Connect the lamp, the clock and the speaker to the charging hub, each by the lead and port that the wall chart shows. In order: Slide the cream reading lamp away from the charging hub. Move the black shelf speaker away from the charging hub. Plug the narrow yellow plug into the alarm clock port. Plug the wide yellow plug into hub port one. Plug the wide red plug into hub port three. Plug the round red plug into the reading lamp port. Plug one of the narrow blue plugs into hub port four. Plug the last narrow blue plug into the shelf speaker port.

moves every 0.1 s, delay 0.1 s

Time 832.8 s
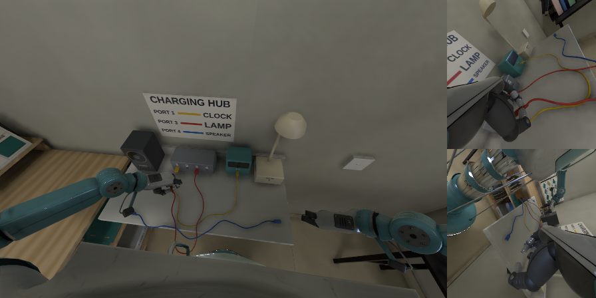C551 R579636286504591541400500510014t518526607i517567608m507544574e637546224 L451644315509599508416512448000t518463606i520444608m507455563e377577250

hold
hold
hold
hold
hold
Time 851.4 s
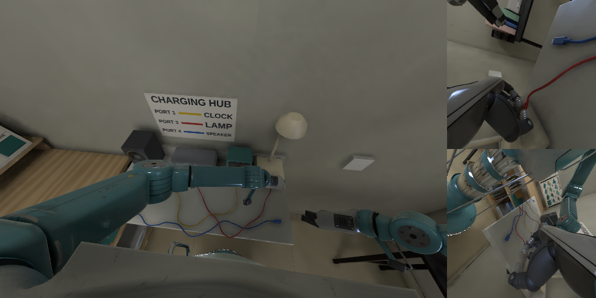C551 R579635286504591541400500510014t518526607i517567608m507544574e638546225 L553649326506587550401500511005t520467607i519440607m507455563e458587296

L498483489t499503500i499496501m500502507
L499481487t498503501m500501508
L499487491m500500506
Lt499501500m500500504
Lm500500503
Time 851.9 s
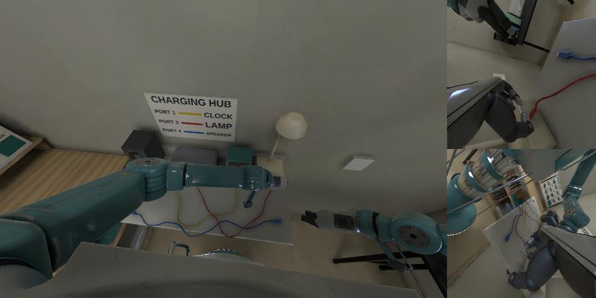C551 R579635286504591541400500510014t518526607i517567608m507544574e638546225 L552642322506586550401501511010t518471607i518436608m507457572e455587297

L500500500
hold
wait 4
Re499501499
hold
Re499501499
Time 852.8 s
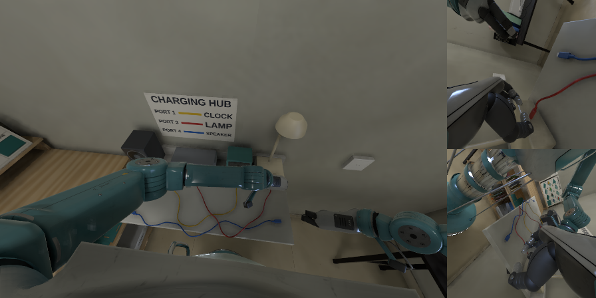C551 R580635286504591541400500510014t518526607i517567608m507544574e638546224 L552642322506587550401500511010t518471606i518436608m507457574e455587297

Re499501499
Re499502498
Re499502498
Re499502498
Re499502497
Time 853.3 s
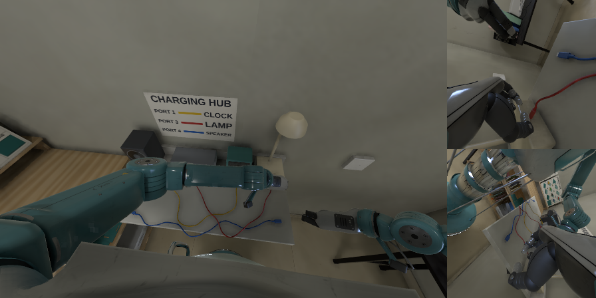C551 R580635286504591541400500510014t518526607i517567608m507544574e638546224 L552642322506587550401500511010t518471606i518436608m507457574e455587297

Re499506494
hold
Re499506494
hold
Re498508493 L500500500
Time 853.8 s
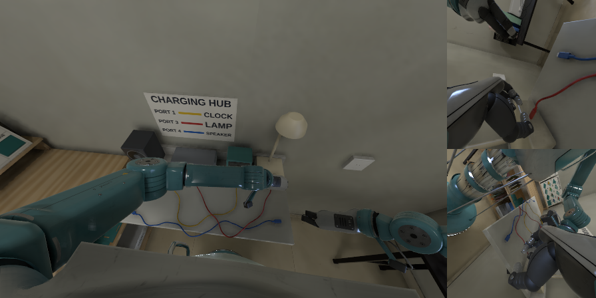C551 R579635286504591541400500510014t518526607i517567608m507544574e638549221 L552642322506587550401500511010t518471606i518436608m507457574e455587297

Re498509491
Re497511489
Re495516486
Re492523481
R500500500e488529477
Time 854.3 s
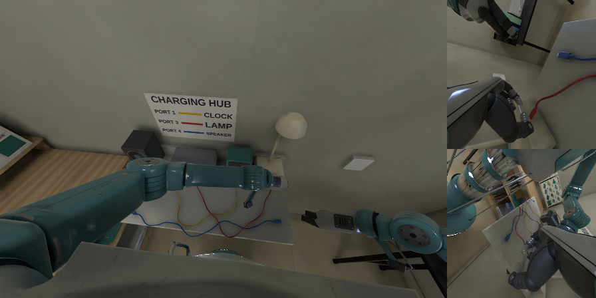C551 R579635286504591541400500510014t518526607i517567608m507544574e636554216 L552642322506587550401500511010t518471606i518436608m507457574e455587297

Re484533476
Re480536476
Re477538478
Re474538481
Re475533486
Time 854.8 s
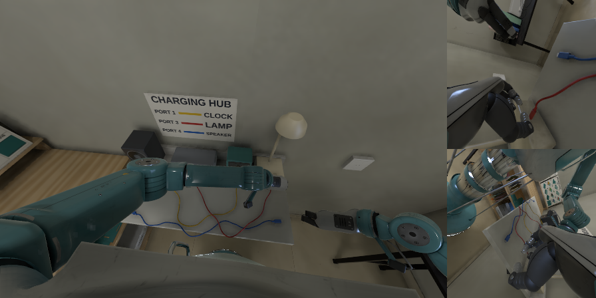C551 R579635286504591541400500510014t518526607i517567608m507544574e628572204 L552642322506587550401500511010t518471606i518436608m507457574e455587297

hold
hold
hold
R497502500500504500500 L490500498500497500500
R494503501500508500500 L476500496500493500500
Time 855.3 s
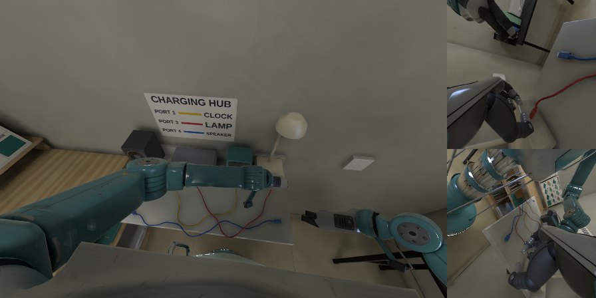C551 R579635287504591541401500510014t518526607i517567608m507544574e621580200 L552642322506587550401500510010t518471606i518436608m507457574e455587297

R491503500500513500500e484514489 L458500493499490500500e463510494
R489503501500517499500 L445501491499487500500i500499500e451511491
R489504502501519499500 L438503490499485500500e447512485
R489504502501519500500 L437504489499485499500e447511480
R488505502501519500500 L439504490500485500500e450507478
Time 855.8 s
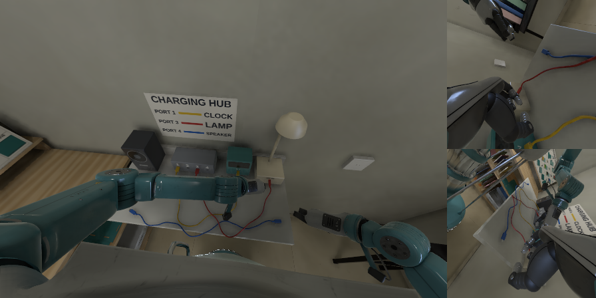C551 R575637287516591539407501537014t518526607i517567608m507544574e612588195 L526643317495587548401501489010t518471606i518435608m507457574e435592293

R487505502500519499500 L441504491500484500500e454503477
R488506502500519499500 L442503491499484500500
R489509502500519499500 L442502490499485500500t500501500
R489509503501519499500 L443501488499485500500
R488508504501519499500t500501500i500499500 L443501488499485500500
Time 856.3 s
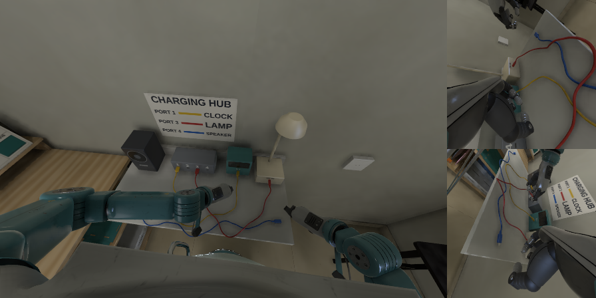C551 R569641288529591531426501567014t518526607i517567608m507544574e590600189 L494644312484588544407502462010t518471606i518435608m507457574e410593280

R488506502500519500500e452511497 L441501490499485500500
R488504501500519500500e459506498 L440502492499485500500
R489501500500519499500e462503498 L442502491500485500500
R489499499501519499500e463500499 L443502490500485500500
R489501499501519499500e464499500 L442502490499485500500
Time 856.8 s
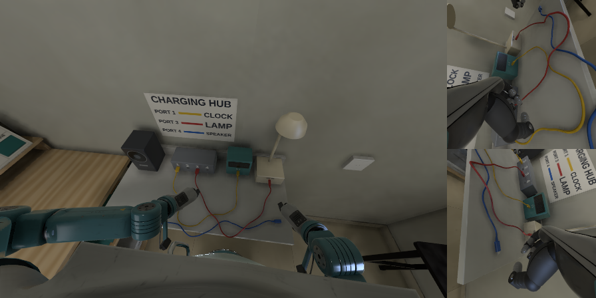C551 R563643288538590519453501588013t518527607i517566608m507544574e566605188 L463645306473589537421502438011t518471606i518435608m507457574e388584265

R489503501500518499500e469500503 L445502491499486501500
R493502501500511499500e495502505 L466501494499491501500
R498501501e525505505 L487500498
Re540505507 L499500500500499500500
R501500500e542504510
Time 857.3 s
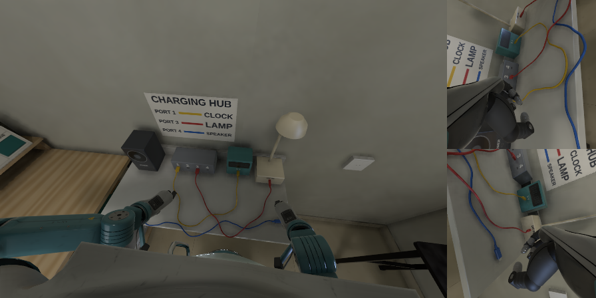C551 R560644288542590512472500596013t518527607i517566608m507544574e560605189 L444645303468589531432501426011t518471606i518435608m507457574e378572258

Re542502512
Re541501515
R500501500500501500500e534500516 L497500499500499500500i500499499
R496503501500508500500e506504512 L476500495500494500500
R492504502500515500500e481508509 L453500491499489500500
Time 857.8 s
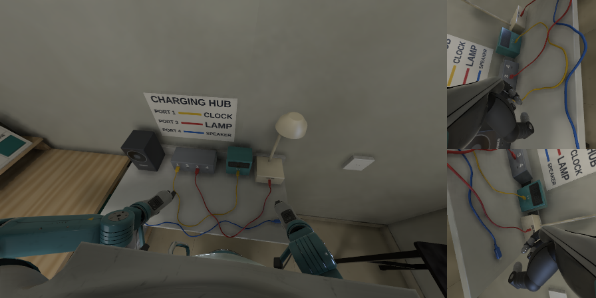C551 R560644288543590511474500596013t518527607i517566608m507544574e580606196 L443645302467590530434501425011t518471606i518435608m507457574e377572257

R490506501500518500500e470508507 L441500492499486500500
R492509501500516500500e477507509 L442501494499485500500
R494514502500510500500e492505509 L452508495500488500500
R496517502e501502507 L464516495500491500500
R498515500e503500502 L480519497
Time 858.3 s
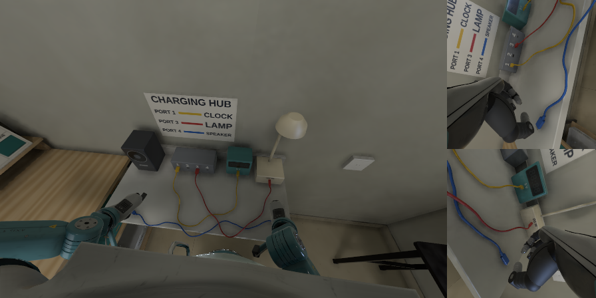C551 R556649289544590501498500600013t518527607i517566608m507544574e571610200 L416647298462590521452501412011t518471606i518434607m507457574e370555252

R499511499 L493517500500498500500
R500506499 L500510500
L500503500
hold
hold
hold
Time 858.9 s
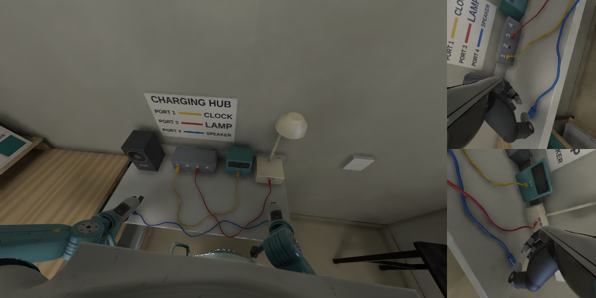C551 R556653288544590501498500600013t518527607i517566608m507544574e572610201 L412653298461590520455501411011t518471606i518434607m507457574e371557252

R500500501
hold
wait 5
R500502501 L500503500
R500506501 L499506499
R500510501 L498509498
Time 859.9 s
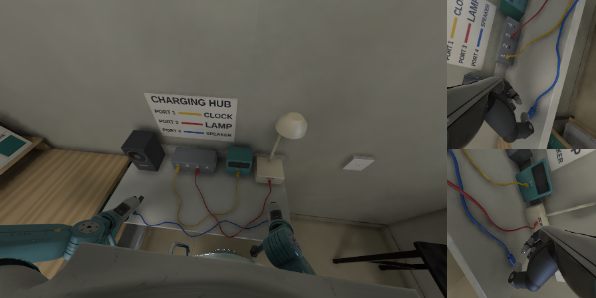C551 R556654289544590501498500600013t518527607i517566608m507544574e572610201 L412654298461590520455501411011t518471606i518434607m507457574e371557252

R500511501 L497511497500501500500
R499510501 L498511498
R499508501 L499509499
R500507500 L500507500
R501505499 L500505500
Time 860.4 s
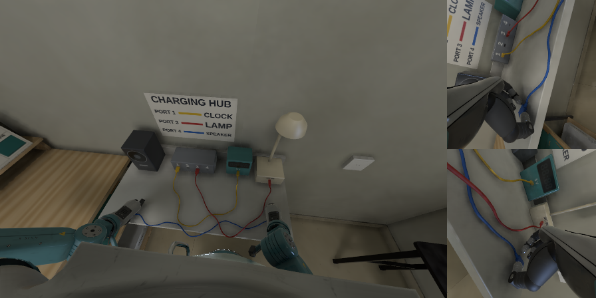C551 R555659289544590500498500600013t518527607i517566608m507544574e572610202 L411659297461590520454501411011t518471606i518434607m507457574e372560251

hold
Li500500501
R501502499t500502500i500497500 Lt500498501i500502501
Rt500504500i501495500 Lt500496501i500504501
Li500504501
Rt500503500i500496500 Lt500497500i500504500
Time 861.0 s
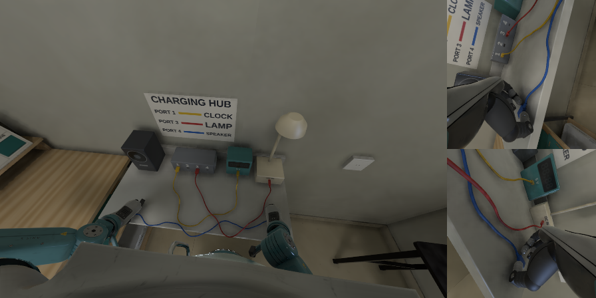C551 R555659289544590501498500600009t518530606i518563607m507544574e572610202 L411659297461590521454501411008t517469606i518436607m507457574e372561251

Rt500502500i500496501 Lt501498500i501505500
Rt500502500i500496501
Rt500502500i500496501 Lt501498500i501504501
Rt500503500i500496500 Li500499501
Rt500501499i500498499 Lt501497498i501504498m500500499
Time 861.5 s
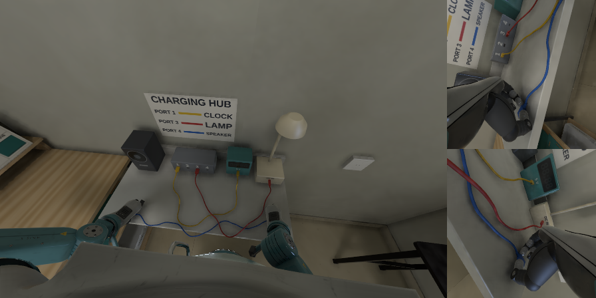C551 R555659289544590501498500600003t517533606i518559608m507544574e572610202 L411659297462590521454501411003t517467606i519441607m507457574e372561251

Rt501506497i501494497m500500498 Lt501492495i501509495m500500497
Rt502511493i503489493m500500497 Lt502488493i502513493
Rt502513493i503487493m500500497 Lm500500497
Rt501514493i502486493m500500497 Lt502487494i503513494m500500497
Rm500500497 Lm500500497
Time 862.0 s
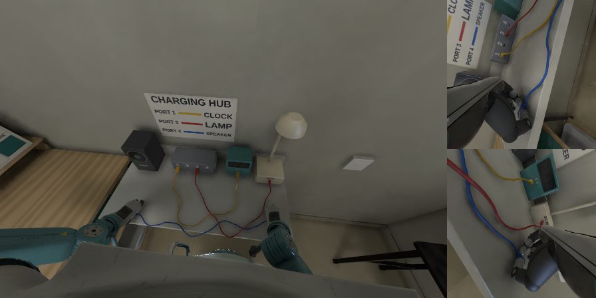C551 R555659289544590501498500600002t518534606i519558607m507544571e572610202 L411659297461590521454501411002t518466605i518441607m507457571e372561251

Rm500500497 Lt501486493i502514493m500500497
Rm500500497 Lm500500497
hold
Rm500500497 Lm500500497
Le500503496
